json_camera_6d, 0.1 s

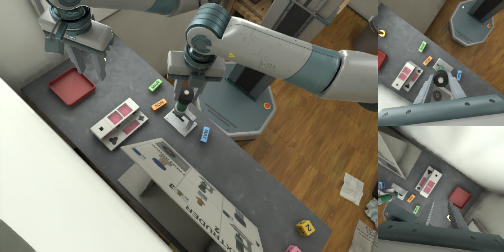R -252 -142 614, -18 36 92, -94 -34 -5, 44. L -10 -87 677, -18 35 92, 98 2 18, 42. Camera 1543, 18 -36 -92
{"right": {"position": [-0.252, -0.142, 0.614], "rotation": [-0.289, 0.871, -0.398, -0.940, -0.336, -0.053], "gripper": 0.044}, "left": {"position": [-0.010, -0.087, 0.677], "rotation": [-0.046, -0.935, 0.352, 0.983, 0.021, 0.183], "gripper": 0.042}}

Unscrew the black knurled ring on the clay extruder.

{"right": {"position": [-0.252, -0.142, 0.614], "rotation": [-0.289, 0.870, -0.398, -0.940, -0.337, -0.053], "gripper": 0.044}, "left": {"position": [-0.010, -0.088, 0.674], "rotation": [-0.517, -0.827, 0.221, 0.837, -0.435, 0.332], "gripper": 0.030}}
